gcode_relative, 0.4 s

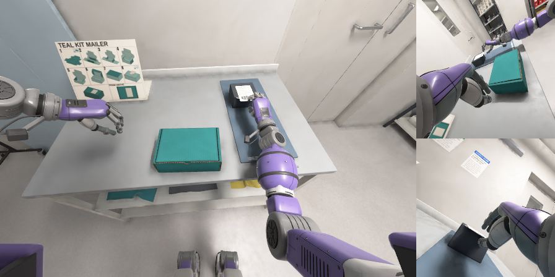R 645 -190 913, 85 9 -53, 52 5 85, 24, tips 15 27 124, 21 66 125, 4 66 125, -12 66 122. L 422 294 1001, 9 -15 -98, -51 85 -17, 4, tips 15 -38 124, 21 -56 125, 4 -56 125, -12 -57 121. Base. Head 0 54. Camera 126 1 1373, 58 0 -81, 0 -100 0

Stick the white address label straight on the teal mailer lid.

T1 G91 G1 X31.2 Y4.0 Z-5.0 A0.0 B0.0 C0.0 S16.0
T1 M100 (thumb) -0.4 0.7 -0.3
T1 M100 (index) 0.0 -1.7 0.0
T1 M100 (middle) 0.0 -2.6 0.5
T2 G91 G1 X0.0 Y0.0 Z0.0 A0.0 B0.0 C0.0 S3.5
